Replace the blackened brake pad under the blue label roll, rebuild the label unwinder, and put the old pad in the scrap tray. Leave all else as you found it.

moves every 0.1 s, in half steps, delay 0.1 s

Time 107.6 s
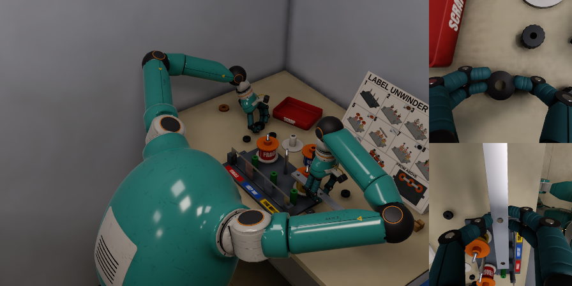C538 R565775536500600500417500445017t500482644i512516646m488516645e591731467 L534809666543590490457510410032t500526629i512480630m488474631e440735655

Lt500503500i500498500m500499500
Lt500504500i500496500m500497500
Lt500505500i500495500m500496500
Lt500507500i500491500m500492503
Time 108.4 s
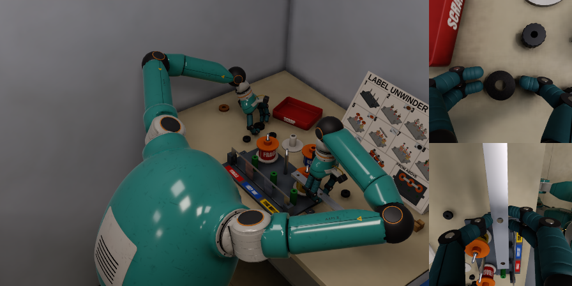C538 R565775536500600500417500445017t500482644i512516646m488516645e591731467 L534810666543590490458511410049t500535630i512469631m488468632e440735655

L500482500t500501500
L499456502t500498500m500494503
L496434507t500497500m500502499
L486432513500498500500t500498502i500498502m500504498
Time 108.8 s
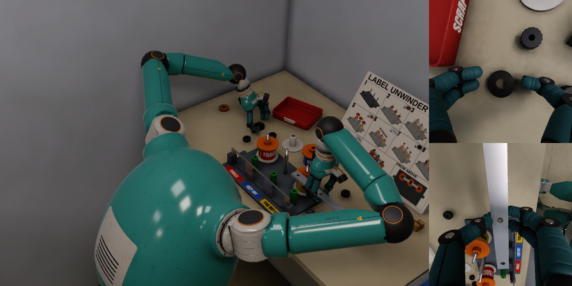C538 R565775536500600500417500445017t500482644i512516646m488516645e591731467 L534805667543590490457510410054t500536630i512469631m488462635e439734655

L473450522500496500500m500505498
L459472534500492500500t500500501
L444492551500488500500
L431506562500488500500
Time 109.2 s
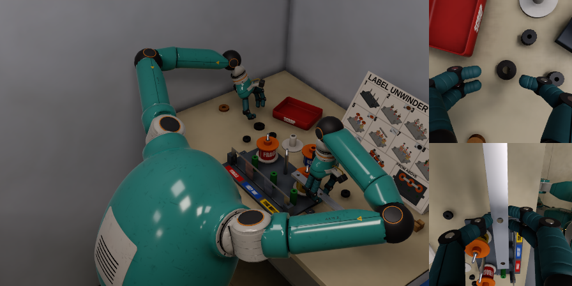C538 R565775536500600500417500445017t500482644i512516646m488516645e591731467 L529795671543590492460510409051t500534632i512467633m488466633e434731653

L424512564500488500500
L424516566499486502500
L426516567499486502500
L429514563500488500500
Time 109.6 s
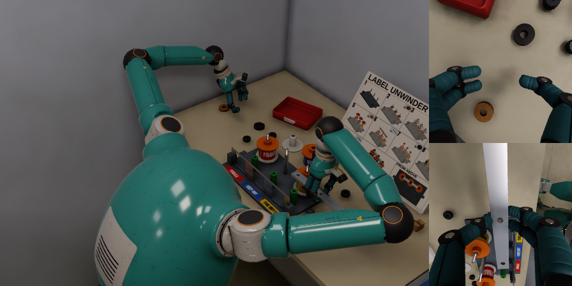C538 R565775536500600500417500445017t500482644i512516646m488516645e591731467 L513796685544590496470510405051t500534631i512466633m488466633e425729650

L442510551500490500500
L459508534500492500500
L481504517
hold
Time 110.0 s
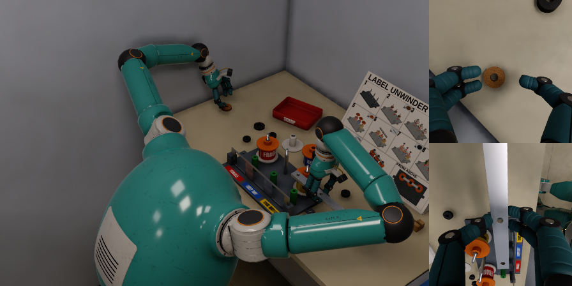C538 R565775536500600500417500445017t500482644i512516646m488516645e591731467 L501799696544590498477510403051t500534631i512466633m488466633e422729648

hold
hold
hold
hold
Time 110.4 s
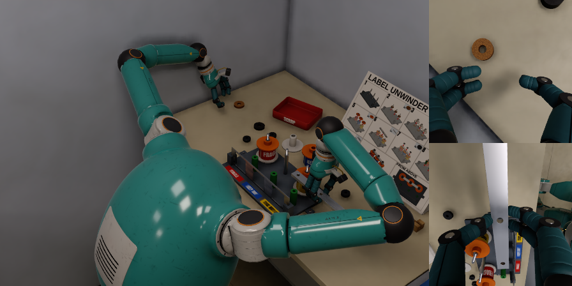C538 R565775536500600500417500445017t500482644i512516646m488516645e591731467 L500799697544590499477510403051t500534631i512466633m488466633e422729648

L523500508
L547500519
L560510523
Rm500472486 L560522523502500501500
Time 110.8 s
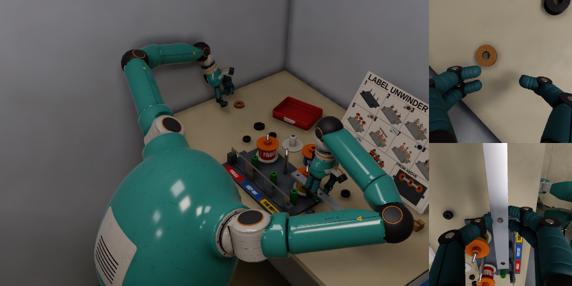C538 R565775536500600500417500445017t500482644i512516646m488516645e591731467 L505799699544590499477510403051t500534631i512466633m488466633e426730650

L543536516e549516518
L522544510
L507538504
L498532499t500496498i500504498m500504497
